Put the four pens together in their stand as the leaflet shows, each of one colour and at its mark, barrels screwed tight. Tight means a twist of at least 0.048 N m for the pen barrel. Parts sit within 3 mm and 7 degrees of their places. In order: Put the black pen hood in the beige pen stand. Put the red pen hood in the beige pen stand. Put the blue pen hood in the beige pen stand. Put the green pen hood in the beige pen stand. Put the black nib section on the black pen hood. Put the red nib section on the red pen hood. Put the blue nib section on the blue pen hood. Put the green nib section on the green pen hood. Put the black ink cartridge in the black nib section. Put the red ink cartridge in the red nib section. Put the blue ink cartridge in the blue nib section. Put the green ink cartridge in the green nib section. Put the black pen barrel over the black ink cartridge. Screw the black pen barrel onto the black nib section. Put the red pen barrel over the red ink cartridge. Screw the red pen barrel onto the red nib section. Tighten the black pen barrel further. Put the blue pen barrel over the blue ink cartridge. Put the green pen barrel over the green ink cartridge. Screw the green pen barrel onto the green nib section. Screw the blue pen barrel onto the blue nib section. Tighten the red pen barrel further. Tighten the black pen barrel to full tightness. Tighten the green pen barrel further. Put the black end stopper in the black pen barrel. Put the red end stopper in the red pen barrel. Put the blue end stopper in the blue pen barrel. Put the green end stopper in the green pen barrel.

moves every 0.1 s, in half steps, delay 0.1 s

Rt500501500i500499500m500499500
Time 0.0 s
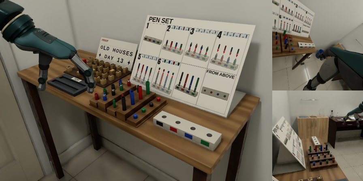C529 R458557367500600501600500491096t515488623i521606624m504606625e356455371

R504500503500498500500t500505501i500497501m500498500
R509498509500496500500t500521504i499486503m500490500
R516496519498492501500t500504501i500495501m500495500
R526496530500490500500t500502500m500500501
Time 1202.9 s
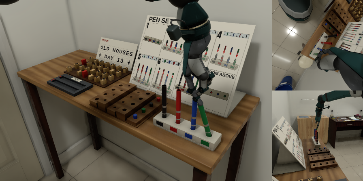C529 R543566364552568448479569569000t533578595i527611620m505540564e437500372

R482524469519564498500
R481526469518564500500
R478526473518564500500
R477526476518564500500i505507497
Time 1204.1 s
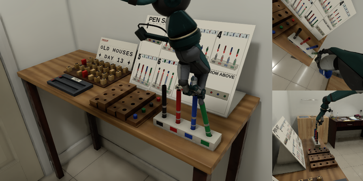C529 R527571363483590460577538552000t533578595i530614620m505540564e431490369

R479526503520564504500
R481524507521564506500i501501500
R483524511521564506500
R487522515521562506500i499500501
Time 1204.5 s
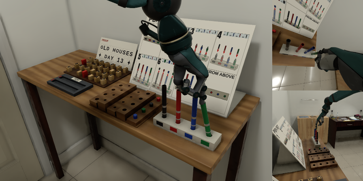C529 R523572368471595489594530513000t533578595i532615619m505540564e427486369

R489520519521562507500i499498501
R493518521524564508500i498496502
R497516521524564508500i497496502
R499516525524564508500
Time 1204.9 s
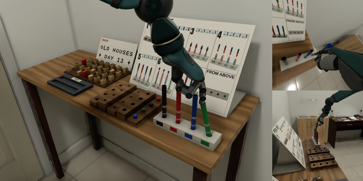C529 R522573374472595514593530481000t533578595i532613620m505540564e426484370

R502514528524564508500
R506514526524564508500i496497501
R509514527522564509500
R509514527522564509500i495496501
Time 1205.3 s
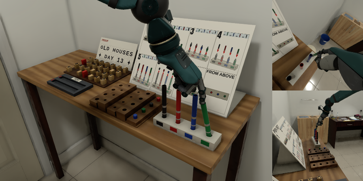C529 R524572380485590540577536447000t533578595i532612621m505540564e425483371

R509514527522564509500
R510512526523566511500i494496502
R515512526525568510500
R517510525525568510500i491497502
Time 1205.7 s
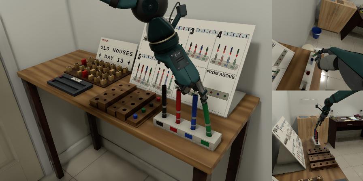C529 R527571384506582556549547426000t533578595i535610621m505540564e425483372

R516510523523566511500
R518508523523566511500i490500501
R519508520524566508500i490502500
R519508517523568507500i490502500
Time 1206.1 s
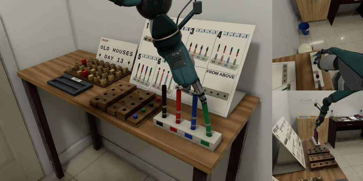C529 R533569386531573561512560421000t533578595i533604623m505540564e427485374

R520508513523568507500i490502499
R518508509523568507500i490504498
R519508506523568507500i490507498
R517508503523568507500i492510497
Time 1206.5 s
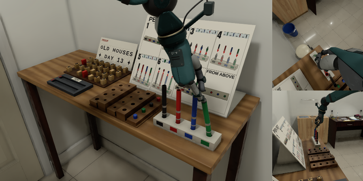C529 R539567385556565552478572434000t533578595i527599625m505540564e429488375

R517508498522568505500i493511497
R515508495522568505500i494513496
R513508494520562504500i495515495
R506510499512542503500i496517494
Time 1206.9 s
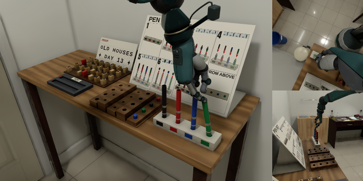C529 R545566381576559527450580467000t533578595i523598625m505540564e432492375

Ri497518494
R497512508i499519493
R497512508501502502500i500520493
R497514508i501520492
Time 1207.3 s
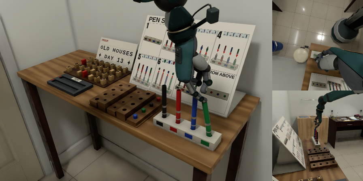C529 R545566380579558520446581476000t533578595i523600625m505540564e432493375

Ri501521492
Ri502522491
Ri501522490
R498516505i502522490
